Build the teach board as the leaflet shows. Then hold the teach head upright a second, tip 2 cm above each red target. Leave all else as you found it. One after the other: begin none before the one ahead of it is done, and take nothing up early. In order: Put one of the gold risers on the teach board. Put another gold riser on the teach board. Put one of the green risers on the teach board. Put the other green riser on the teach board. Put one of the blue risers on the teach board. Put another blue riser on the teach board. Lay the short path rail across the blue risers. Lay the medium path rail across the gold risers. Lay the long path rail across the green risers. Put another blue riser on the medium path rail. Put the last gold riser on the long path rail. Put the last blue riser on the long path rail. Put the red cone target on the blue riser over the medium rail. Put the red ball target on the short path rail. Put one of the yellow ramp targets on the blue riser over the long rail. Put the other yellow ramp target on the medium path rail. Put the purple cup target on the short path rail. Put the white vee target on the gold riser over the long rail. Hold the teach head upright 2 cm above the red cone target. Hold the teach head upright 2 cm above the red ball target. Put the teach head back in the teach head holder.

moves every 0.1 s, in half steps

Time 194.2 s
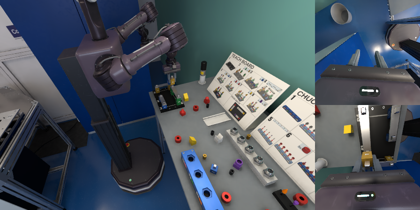C541 R509652474500600500403500476028e508556404 L461650583499600500477500403045e480550517

R498510497
R499510498
R500508497
R500508497
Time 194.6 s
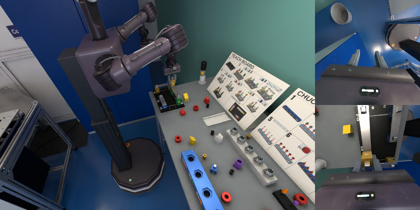C541 R509655474500600499403500476028e509557405 L461650583499600500477499403045e480550517

R500508497
R499508498
R499506498
R500508497
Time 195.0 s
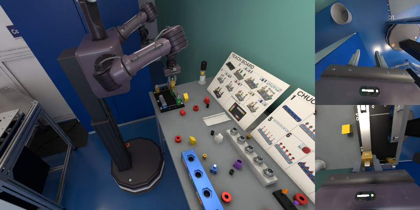C541 R509656474500600499403500476028e509559405 L460650583499600500477500403045e480550517

R500508497
R500508497
R499506496
R499508496
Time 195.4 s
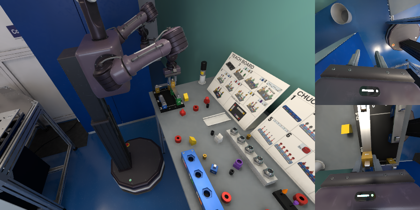C541 R509658474500600500403500476028e509559405 L460650583499600500477500403045e480550517

R500512497
R500498497
hold
hold
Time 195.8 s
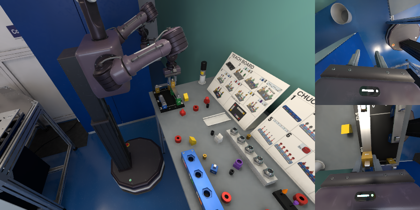C541 R509658474500600499403499476028e509560405 L461650583499600500477499403045e480550517

hold
hold
hold
R500500497500500500519
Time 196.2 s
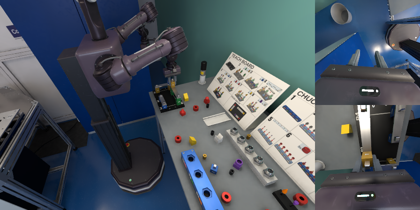C541 R509658474500600500403500476028e509560405 L460650583499600500477500403045e480550517

hold
hold
hold
hold
hold
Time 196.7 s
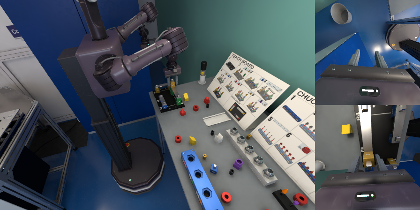C541 R510658474500600499403500476047e509560405 L461650583499600500477500403045e480550517

hold
hold
R498490497
R498478497
R498462497
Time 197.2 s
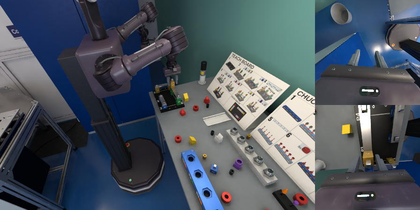C541 R510656474500600499403500476047e509559405 L461650583499600500477499403045e480550517

R496448498
R496438495
R499438486e485454486
R507460452500494500500e488450461
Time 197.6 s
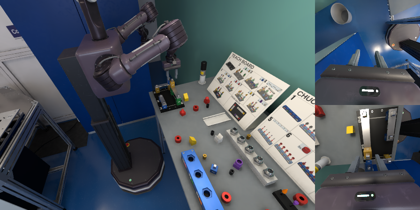C541 R510644473500600500403500476047e507551402 L461650583499600500477499403045e480550517

R517486420500486500500
R521504404500484500500
R522510403500486500500
R521512404500486500500e498496421
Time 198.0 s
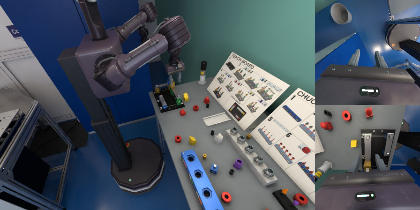C541 R513643457500600500406500467047e508547384 L461650583499600500477500403045e480550517

R521512404500486500500
R517512407500486500500
R517512407500486500500
R520512407500484500500
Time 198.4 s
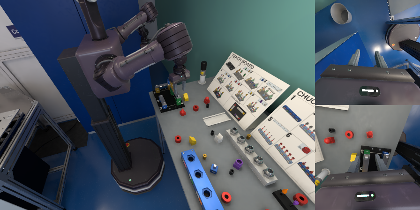C541 R519646434500600500410500456047e505547365 L460650583499600500478499403045e480550518

R522512406498484501500
R521514404499486498500
R519516406499486498500
R521514404500486500500
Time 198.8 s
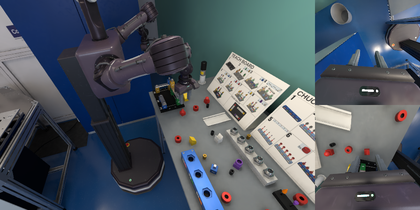C541 R524649413500600500416500445047e500551349 L461650583499600500477499403045e480550518

R519512403500486500500
R519514403499486498500
R519516406499486498500
R520516407500486500500e465540446
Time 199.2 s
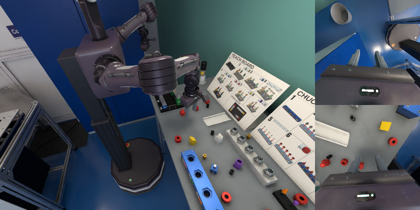C541 R528653392500600500423501437047e491556334 L461650582499600500477500403045e480550518

R522514406500486500500
R522514406498486501500
R522514406497484500500
R522514406499484498500e469534468
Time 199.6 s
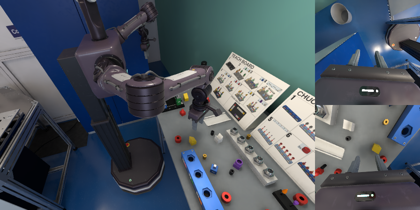C541 R534656371500600500430500428047e482564324 L461650582499600500477500403045e480550518

R519514406500486500500
R518514404500486500500
R519514406499486498500e479526486
R519516406499486498500
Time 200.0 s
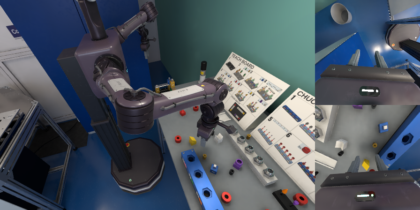C541 R538659353500600501438500422047e475571318 L461650582499600500477500403045e480550518

R517518407499484498500
R518522411499484498500
R517528420498486501500
R511534449500492500500e518512507
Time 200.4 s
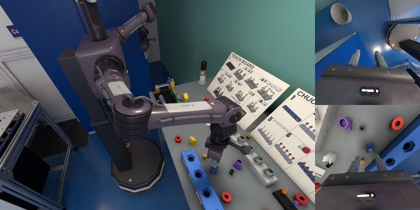C541 R543665330499600501448500415047e474573317 L461650582499600500477500403045e480550517

R504536479
R498540494499500498500
R498538501
R498540504e515516506
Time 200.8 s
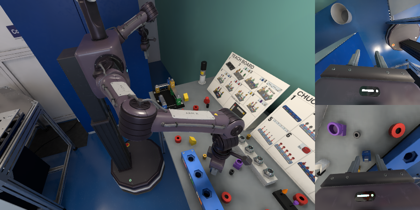C541 R544674327500600501449500414047e476576318 L461650582499600500477500403045e480550518

R497538502
R497526500
R498512501
R497504502
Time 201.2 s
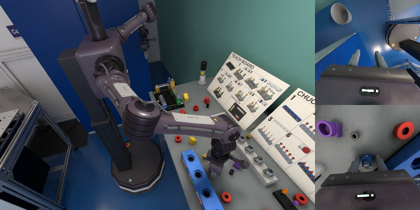C541 R544681327500600501449500414047e478578319 L461650582499600500477500403045e480550518

hold
hold
R498498501500500500460
R498498501500500500460
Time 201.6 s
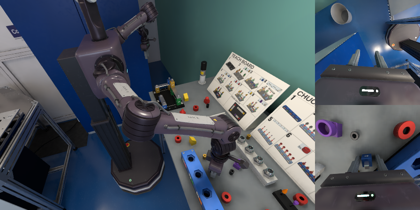C541 R544681328500600501449500414047e478578319 L461650582499600500477500403045e480550518

R498498501500500500460
R497498500500500500460
hold
hold
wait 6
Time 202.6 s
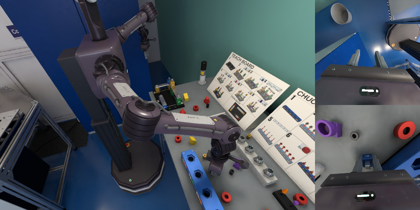C541 R544681328500600501449500414027e478578319 L461650582499600500477500403045e480550518

R496498505
hold
hold
hold
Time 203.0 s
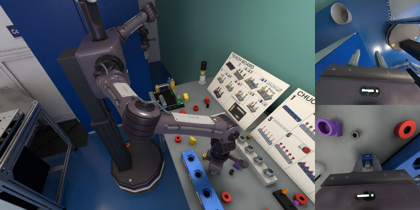C541 R544681328500600500449500414027e478578319 L461650582499600500477500403045e480550518

R498488501
R498478501
R497462502
R496446501
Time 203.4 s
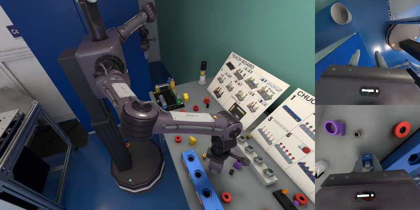C541 R544675328500600501449500414027e476578318 L461650582499600500477500403045e480550518

R497434502
R496430511498498501500
R489438538498492501500
R479454568500486500500
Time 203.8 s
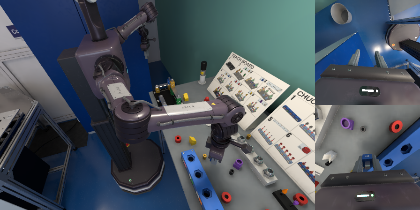C541 R543663332500600500451500413027e473576316 L461650582499600500477500403045e480550518

R475468586500484500500
R474478595500482500500
R475482599501482502500
R476484598501482502500e532480519
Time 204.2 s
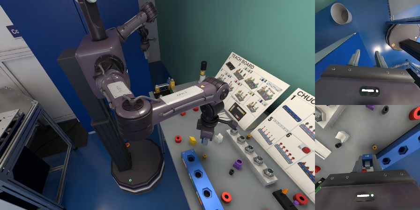C541 R537657355500600500465500406027e475575317 L461650582499600500477500403045e480550518

R478486597500482500500
R478486597500482500500
R477490595501482502500e544476532
R477490595503482500500
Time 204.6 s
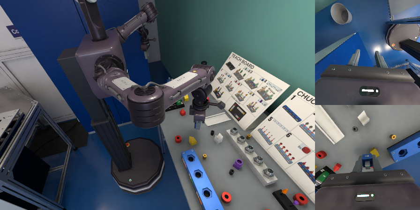C541 R533655376500600500479500402027e483570323 L461650582499600500477500403045e480550517

R478488594502482499500e548472544
R477490595500482500500e553462553
R477488595500482500500e551460561
R477488595501482502500
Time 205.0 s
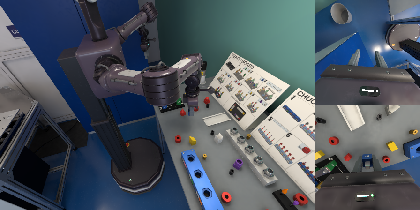C541 R528653397500600499492499400027e493563334 L461650582499600500477500403045e480550518

R475488596501480502500
R476488598502480499500e547478572
R477488595502482499500
R478488594500482500500
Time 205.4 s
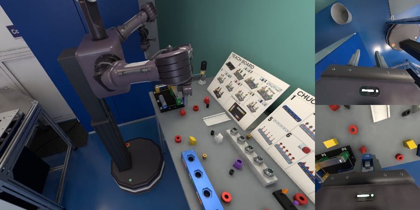C541 R523651416500600500505500400027e503558349 L461650583499600500477500403045e480550518

R480490593501482502500e532486586
R481488592503482500500e522470589
R481488584502484499500
R478494574500486500500
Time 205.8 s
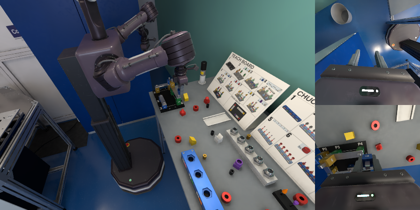C541 R519649439499600499520500402027e509553368 L461650583499600500477500403045e480550518

R483512553500490500500e511502557
R490524530502494499500
R494524509
R497516500
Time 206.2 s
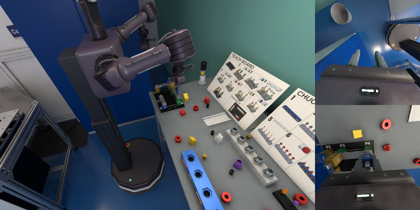C541 R517653445500600500524500403027e510555377 L461650583499600500477500403045e480550517

R498508497
hold
hold
hold
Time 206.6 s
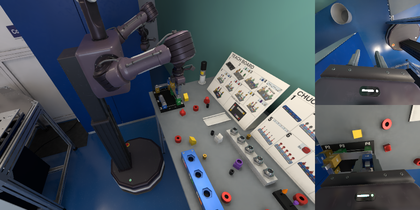C541 R517654445500600500524500403027e511555377 L461650583499600500477500403045e480550518

hold
hold
R499498496
R500498493
hold
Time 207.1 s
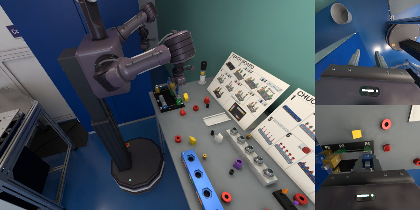C541 R517654445500600500524500403027e511555376 L461650583499600500477500403045e480550517

hold
hold
R498500497
R498506497
R498510497
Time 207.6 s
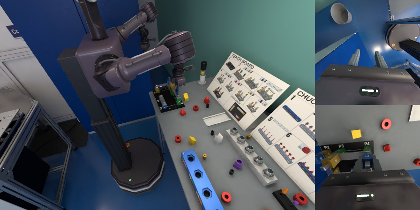C541 R517655444500600500524500403027e511556376 L461650583499600500477500403045e480550518

R499510496500498500500
R496508495
R496508495
R498508497
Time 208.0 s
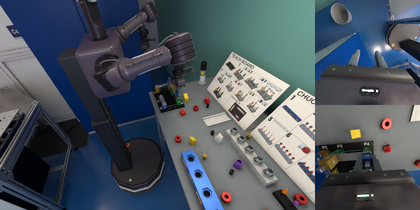C541 R517657444500600500525500403027e511557377 L461650583499600500477500403045e480550518

R499508498
R499508498
R499508496
R499508496
